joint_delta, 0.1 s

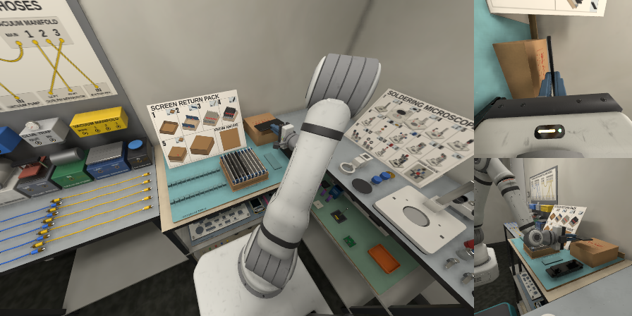R joints 51 26 128 121 67 -70, 536 -307 141, 99 3 -15, 15 4 99, 6. Torso joints 380. Base. Head -23 46. Camera -3 119 612, 64 -27 -72, -39 -92 0

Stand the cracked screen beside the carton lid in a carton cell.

R504463497411460516499
